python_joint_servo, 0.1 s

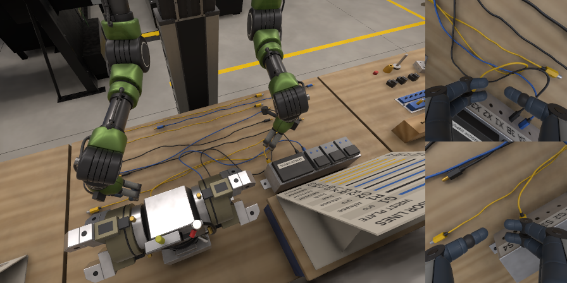R joints 20 8 82 -30 -94 -88, 470 -393 74, 3 18 -98, 40 90 18, 24, tips 0 -21 129, 12 20 130, -12 20 131. L joints -16 4 87 -21 -112 -50, 458 133 75, 7 -17 -98, -48 86 -18, 24, tips 0 21 129, 12 -20 131, -12 -20 131. Torso joints 818. Base. Camera 757 -206 691, -52 18 -84, 35 94 -1
right.servo_j([0.346, 0.145, 1.427, -0.519, -1.636, -1.535])
right.gripper.move(0.024)
right.move_thumb(0.000, -0.021, 0.129)
right.move_index(0.012, 0.020, 0.130)
right.move_middle(-0.012, 0.020, 0.131)
left.servo_j([-0.274, 0.076, 1.514, -0.372, -1.956, -0.870])
left.gripper.move(0.024)
left.move_thumb(0.000, 0.021, 0.129)
left.move_index(0.012, -0.020, 0.131)
left.move_middle(-0.012, -0.020, 0.131)
torso.move(0.818)
base.move(0.000, 0.000, 0.000)

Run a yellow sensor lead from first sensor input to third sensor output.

right.servo_j([0.426, 0.173, 1.392, -0.498, -1.708, -1.376])
right.move_thumb(0.000, -0.021, 0.130)
left.servo_j([-0.221, -0.017, 1.623, -0.270, -1.981, -0.620])
left.move_middle(-0.012, -0.021, 0.131)
